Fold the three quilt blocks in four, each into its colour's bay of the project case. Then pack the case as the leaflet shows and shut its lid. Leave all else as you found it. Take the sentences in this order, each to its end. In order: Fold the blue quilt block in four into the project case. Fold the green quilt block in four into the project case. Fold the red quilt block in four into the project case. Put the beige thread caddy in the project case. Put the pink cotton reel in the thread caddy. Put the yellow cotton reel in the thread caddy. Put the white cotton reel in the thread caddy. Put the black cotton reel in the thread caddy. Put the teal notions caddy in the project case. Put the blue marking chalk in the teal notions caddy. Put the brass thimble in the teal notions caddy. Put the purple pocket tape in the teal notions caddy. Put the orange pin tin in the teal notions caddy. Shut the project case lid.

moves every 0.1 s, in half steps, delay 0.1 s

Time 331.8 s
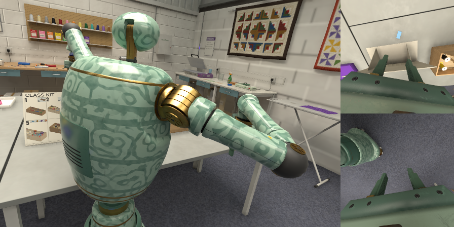C518 R582599427501600499594500535055e583562357 L347566563501600493599500513049e376492503

B481513481
B487509487
B493504493
hold
hold
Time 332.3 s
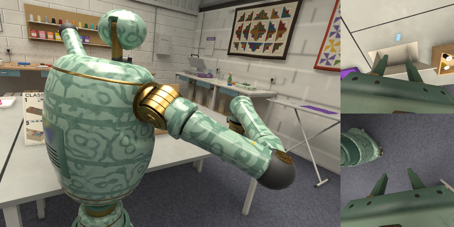C518 R572599416501600499596500529055e570562346 L346566567500600493600500507049e372492505

hold
hold
L498518501
L500538500502500499500
L501562502
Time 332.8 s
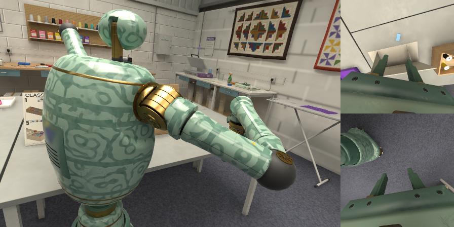C518 R573599416500600499596500529055e570562346 L347567567500600493600500507049e371493505

L499578502502500499503
L499586502504500501500
L499588502504498501497
L501586502504498501500
L500588500
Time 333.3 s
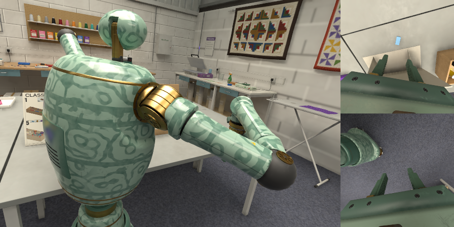C518 R573599416500600499596500529055e570562346 L346587567500600495600500508048e367500508

L500588500504500501500
L498586501
L500586500
L500586500504500499503
L500586500
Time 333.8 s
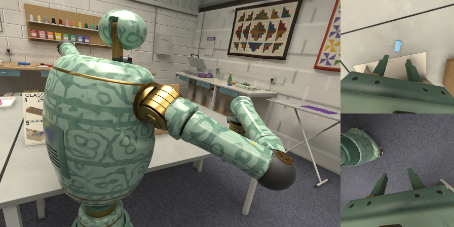C518 R573599416500600499596500529055e570562346 L347611568500600497600500508048e363514513

L499584498502502501500
L499568498502500501500
L500548500502500501503
L500524500502500501495
hold
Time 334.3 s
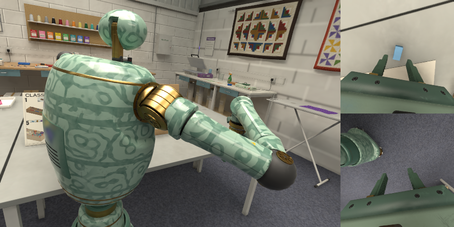C518 R573599416500600499596500529055e570562346 L346631568500600499600500508051e360528515

L500500500
hold
hold
hold
L500506500500500500503
L500514500500500500497
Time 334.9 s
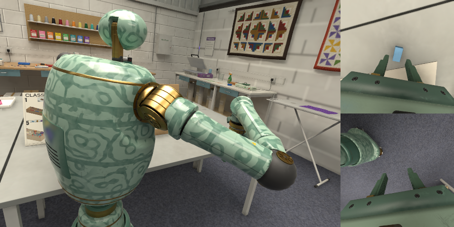C518 R573599416500600499596500529055e570562346 L347632568500600500600500508047e360529515

L502524499
L502530499502498499496
L499534498
L500532500500500500497
L500526500
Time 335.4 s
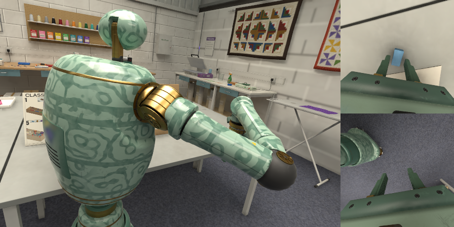C518 R573599416500600499596500529055e570562346 L347639567500600500600500508036e359535515

L500518500
L500508500
hold
hold
L500500500500500500492
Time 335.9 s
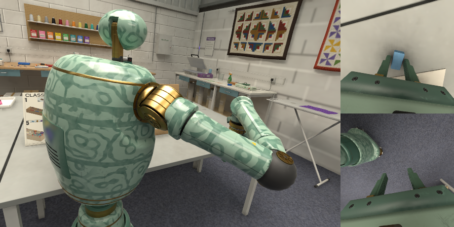C518 R573599416500600499596500529055e570562346 L347643568500600500600500508036e358540515

L500500500500500500483
hold
L500500500
hold
hold
L500500500500500500490
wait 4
Re500500500 Le494504495
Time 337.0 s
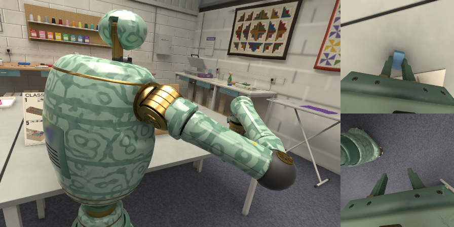C518 R573599416500600499596500529055e570562346 L347643568500600500600500508025e358540514

hold
hold
Re500500500 Le494506494
hold
hold
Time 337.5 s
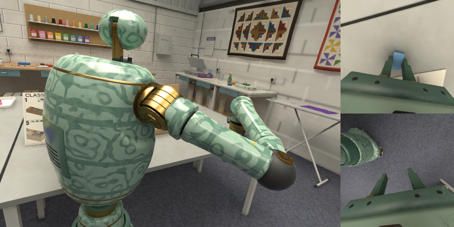C518 R573599416500600499596500529055e570562346 L347643568500600500600500508025e357541513

hold
hold
Le497504497
hold
Re500498500 L500500500e494506494
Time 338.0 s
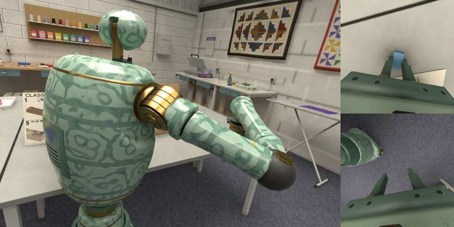C518 R573599416500600499596500529055e570562346 L347643568500600500600500508025e357541513

Le496506493
hold
hold
Re498500501 L500496500e494502494
L500480500
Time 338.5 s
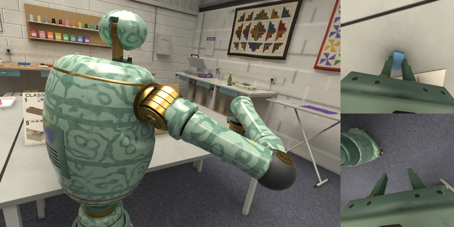C518 R573599416500600499596500529055e570562346 L347643568500600500600500508025e356542512

L502460499
L501436498
L500414500
L499404502
L498404501
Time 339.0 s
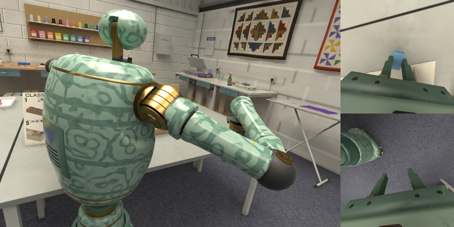C518 R573599416500600499596500529055e570562346 L347627568499600500600500508025e350537506

L500404500
L502400499
L501392498e488474474
L503388497e491474478
L506390498e495470483
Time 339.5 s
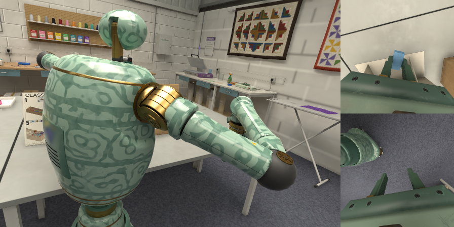C518 R573599416500600499596500529055e570562346 L347601567500600500600500508025e345529497

L507396496e501468489
L509410495e502472493
L513426496
L521440487499506498500
L534454473499512498500
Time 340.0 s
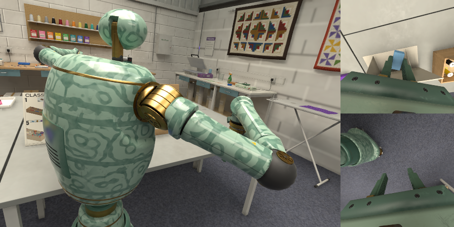C518 R573599416500600499596500529055e569562346 L349577566500600500600500508025e345522494

L554462456500516500500
L574468442500516500500
L584474434499516498500e488488462
L586482434497518497500e491496469
L584492445498522499500e495500485
